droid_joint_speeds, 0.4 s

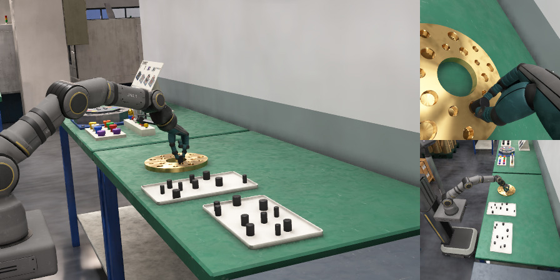R joints -21 50 12 56 -19 39 15, 623 295 44, 0 0 -100, 93 37 0, 5, tips 13 27 105, 13 53 105, 5 37 55. Torso joints 476. Base. Camera 71 -1336 441, 37 91 -20, 92 -38 -5

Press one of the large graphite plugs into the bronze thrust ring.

[0.00, 0.03, 0.00, -0.03, 0.00, 0.00, -0.01, 1.00, 0.000, 0.000, 0.000, 0.000, 0.000, 0.000, 0.000, 0.000, 0.000, 0.000, 0.000, 0.000, 0.000]
